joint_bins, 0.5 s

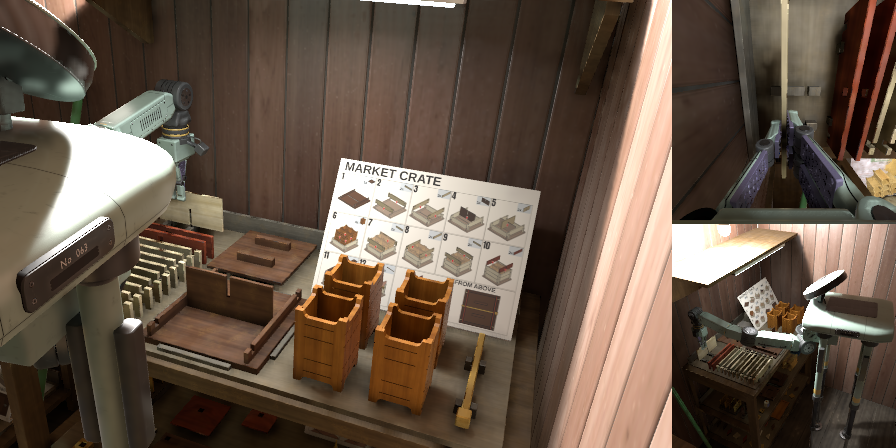R joints -35 106 90 43 79 102 90, 882 150 116, 0 0 -100, -99 15 0, 5. Torso joints 601. Base. Camera -379 -470 663, 90 15 -41, 19 -98 6

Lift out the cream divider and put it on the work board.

127 127 128 130 128 127 127 0 128 128 128 128
